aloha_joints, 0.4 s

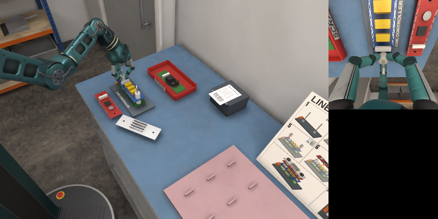R joints -65 35 67 -35 -82 -118, 355 446 85, 0 0 -100, -100 -4 -1, 16, tips 0 -16 151, 14 8 151, -14 8 152. Torso joints 782. Base. Camera 544 -406 790, 0 67 -74, 100 -1 -1
[-1.139, 0.610, 1.165, -0.619, -1.435, -2.064, 0.11, 0.000, -0.016, 0.151, 0.014, 0.008, 0.151, -0.014, 0.008, 0.152, 0.782, 0.000, 0.000, 0.000]

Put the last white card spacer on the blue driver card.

[-1.139, 0.609, 1.171, -0.617, -1.441, -2.068, 0.15, 0.000, -0.020, 0.152, 0.017, 0.010, 0.152, -0.017, 0.010, 0.152, 0.782, 0.000, 0.000, 0.000]
